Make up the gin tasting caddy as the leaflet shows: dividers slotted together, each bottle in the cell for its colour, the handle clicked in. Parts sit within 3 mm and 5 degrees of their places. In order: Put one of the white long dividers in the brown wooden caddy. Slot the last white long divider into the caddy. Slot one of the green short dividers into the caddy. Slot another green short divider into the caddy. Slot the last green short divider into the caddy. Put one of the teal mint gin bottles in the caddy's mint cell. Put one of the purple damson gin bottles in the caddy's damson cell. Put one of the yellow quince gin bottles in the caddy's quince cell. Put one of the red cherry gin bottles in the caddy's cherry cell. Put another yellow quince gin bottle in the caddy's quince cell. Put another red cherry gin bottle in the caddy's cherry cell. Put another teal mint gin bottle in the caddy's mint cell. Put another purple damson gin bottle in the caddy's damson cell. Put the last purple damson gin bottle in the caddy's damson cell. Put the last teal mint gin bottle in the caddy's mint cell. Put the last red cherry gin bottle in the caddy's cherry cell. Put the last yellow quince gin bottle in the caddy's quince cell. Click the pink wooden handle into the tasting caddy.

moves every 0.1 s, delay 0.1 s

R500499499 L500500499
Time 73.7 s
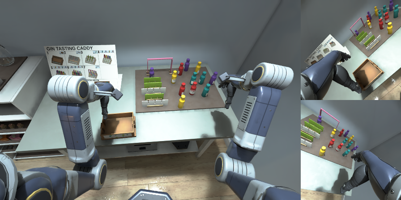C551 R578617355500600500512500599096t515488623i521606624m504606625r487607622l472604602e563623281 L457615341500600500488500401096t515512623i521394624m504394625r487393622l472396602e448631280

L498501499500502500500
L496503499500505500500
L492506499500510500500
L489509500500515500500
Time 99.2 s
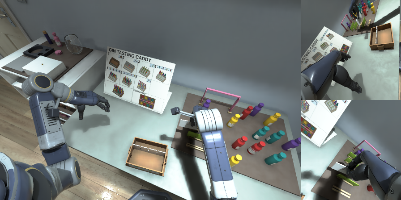C551 R546640328500600500535500594000t515539624i524551626m506553625r490542556l478542551e555631239 L437629334500600500408500461096t515512623i521394624m504394625r487393622l472396602e429624271

R462500479500498500500
R463500477499498500500
R463500477499498500500
R462500478500498500500
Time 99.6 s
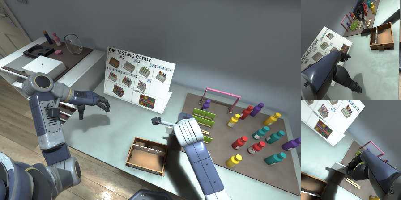C551 R529641318500600500532500595000t515539625i524551626m506553625r489543556l478542551e555631236 L437629334500600500408500461096t515512623i521394624m504394625r487393622l472396602e429624271

R461500478500498501500
R461500478500498501500
R461500479500498500500
R462500479499498500500
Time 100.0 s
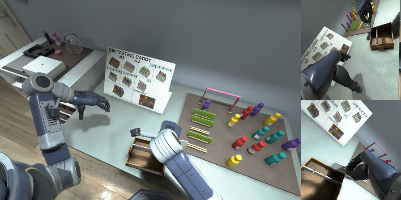C551 R512641309500600501529499596000t515539625i524551626m506553625r489543556l478542551e554631238 L437629334500600500408500461096t515512623i521394624m504394625r487393622l472396602e429624271

R462499479499498500500
R463500479500498500500
R466502481500498500500
R472505484
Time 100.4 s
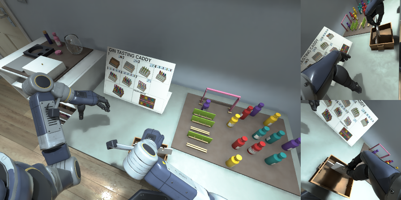C551 R496641300500600501527499596000t515539625i524551626m506553625r489543556l478542551e550630245 L437629334500600500408500461096t515512623i521394624m504394625r487393622l472396602e429624271

R485508490499499501500
R496510495
R501509498
R502506499
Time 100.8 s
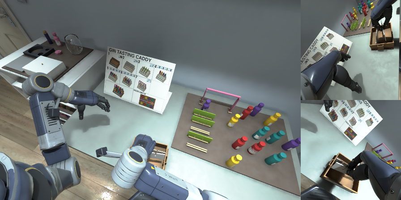C551 R490645297500600500526500597000t515539625i524551626m506553625r489543556l478542551e548630247 L437629334500600500408500461096t515512623i521394624m504394625r487393622l472396602e429624271

hold
hold
hold
R500500499501501500500
R501501499502502500500
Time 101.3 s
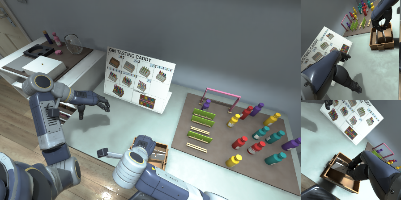C551 R490646297500600500526500597000t515539625i524551626m506553625r489543556l478542551e549630246 L437629334500600500408500461096t515512623i521394624m504394625r487393622l472396602e429624271

R501502498503504499500
R501503498504505499500
R500503499504505499500
R501503499502504499500
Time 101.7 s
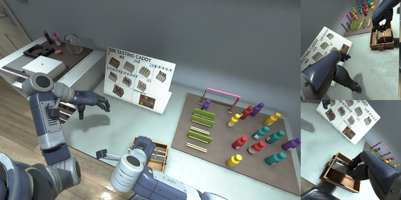C551 R490647297501600504531496595000t515539625i524551626m506553625r489543556l478542551e548630246 L437629334500600500408500461096t515512623i521394624m504394625r487393622l472396602e429624271

R501501499502503500500
R501501499502503500500
hold
hold
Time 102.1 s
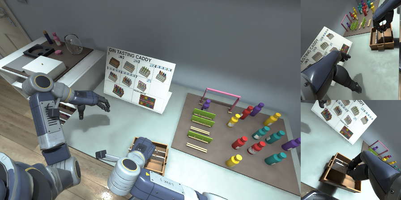C551 R490648297502600507536493593000t515539625i524551626m506553625r489543556l478542551e548630246 L437629334500600500408500461096t515512623i521394624m504394625r487393622l472396602e429624271

hold
R501500499499500500500
R502501499
R501502498
R501503498
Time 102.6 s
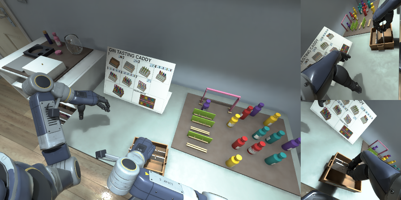C551 R490648297502600506536493593000t515539625i524551626m506553625r489543556l478542551e548630246 L437629334500600500408500461096t515512623i521394624m504394625r487393622l472396602e429624271

R501504499
R501504499
R500503499
R500503499
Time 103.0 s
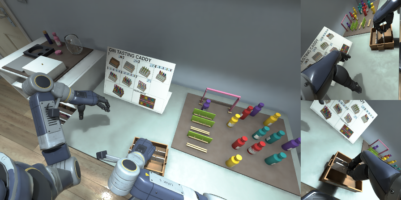C551 R490650297502600506536493593000t515539625i524551626m506553625r489543556l478542551e549630246 L437629334500600500408500461096t515512623i521394624m504394625r487393622l472396602e429624271

R501502499
R501501499
R501500499
hold
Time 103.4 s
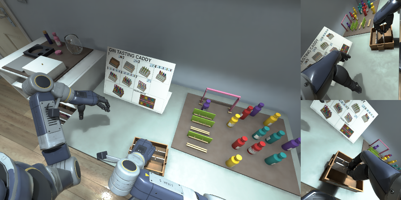C551 R490651297502600506536493593000t515539625i524551626m506553625r489543556l478542551e549630245 L437629334500600500408500461096t515512623i521394624m504394625r487393622l472396602e429624271

hold
R501502499t503513495i499493497
R501504499
R501507499
R501509499
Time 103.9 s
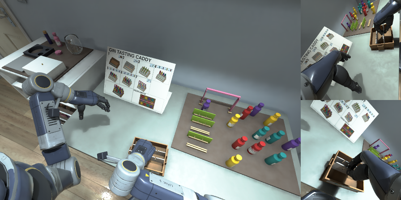C551 R490653297502600506536493593000t515539624i525551626m506553625r489543556l478542551e549630245 L437629334500600500408500461096t515512623i521394624m504394625r487393622l472396602e429624271

R501510499
R500510499
R500509499
R500507499
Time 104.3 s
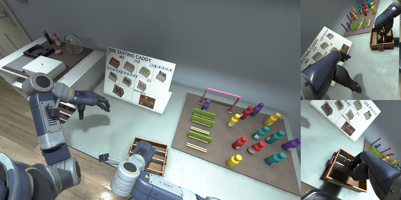C551 R490657297502600506536493593000t515539624i525551626m506553625r489543556l478542551e550631243 L437629334500600500408500461096t515512623i521394624m504394625r487393622l472396602e429624271

R501506499
R501504499
R501502499
hold
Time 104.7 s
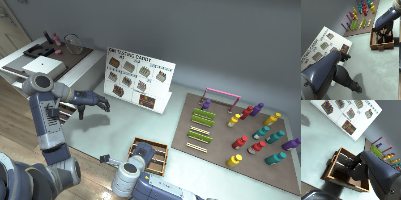C551 R490660297502600506536493593000t515539624i525551626m506553625r489543556l478542551e551631242 L437629334500600500408500461096t515512623i521394624m504394625r487393622l472396602e429624271

hold
hold
Rt502507498i498496499m500497499
Rt499500500i500499500m500499500
Rt500498500i500501500m500502500
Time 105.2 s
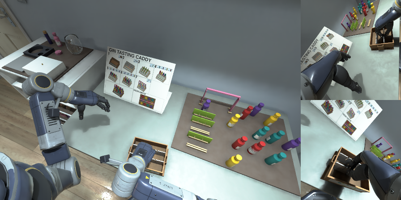C551 R490660297502600506536493593000t516539624i525551626m507554626r489543556l478542551e551631242 L437629334500600500408500461096t515512623i521394624m504394625r487393622l472396602e429624271

Rt500497500i501506501m500503500
Rt500497500i501506501m500504500
Rt500493500i500512500m500508500r500499502l500499501
Rt500492500i500515500m500508500r501496503l501497503
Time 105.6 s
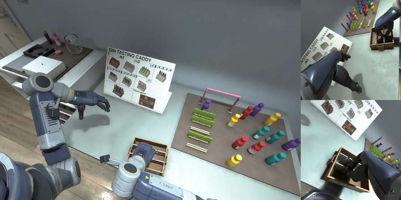C551 R490660297502600506536493593005t515535625i525553626m507557626r489543556l478542551e551631242 L437629334500600500408500461096t515512623i521394624m504394625r487393622l472396602e429624271

Rt500494500i499510499r500499505l501498505
Ri499505499r500499503
Rr500501505l500500503
Rr500499505l500501503
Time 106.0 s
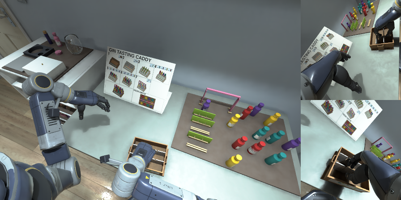C551 R490660297502600506536493593021t515529625i524565626m507564626r490541561l479539555e551631242 L437629334500600500408500461096t515512623i521394624m504394625r487393622l472396602e429624271

Rr500499505l500500503
hold
hold
R501495499l500500501
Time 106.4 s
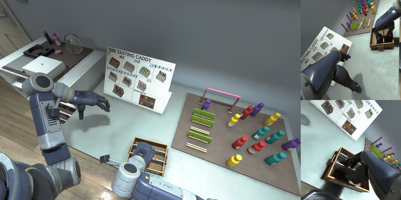C551 R490660297502600506536493593021t515528625i524565626m507564626r490540566l478539559e551631242 L437629334500600500408500461096t515512623i521394624m504394625r487393622l472396602e429624271

R501489499
R501481499
R503476500
R512477503
